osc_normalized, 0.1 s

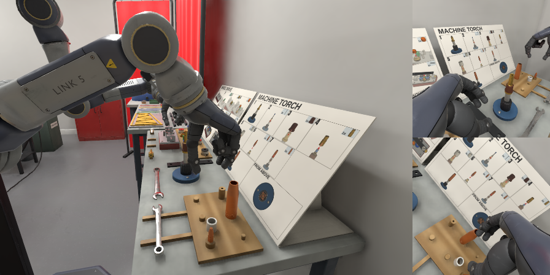R 527 -266 157, -1 1 -100, 94 33 0, 45, tips 15 17 125, 24 77 126, 6 77 126, -10 40 66, -22 39 59. L 479 110 151, -12 -66 -75, -90 39 -20, 25, tips 15 -27 124, 23 -67 126, 6 -67 126, -10 -40 66, -21 -40 59. Base. Camera 432 -605 328, 23 92 -32, 97 -23 4

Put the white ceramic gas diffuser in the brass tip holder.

[0.004, -0.015, -0.024, 0.003, 0.002, -0.104, 0.06, 0.000, 0.000, 0.000, 0.000, 0.000, 0.000, 0.000, 0.000, 0.000, 0.000, 0.000, 0.000, 0.000, 0.000, 0.000, 0.000, 0.000, 0.000, 0.000, 0.000, 0.000, 0.48, 0.000, 0.000, 0.000, 0.000, 0.000, 0.000, 0.000, 0.000, 0.000, 0.000, 0.000, 0.000, 0.000, 0.000, 0.000, 0.000, 0.000, 0.000]
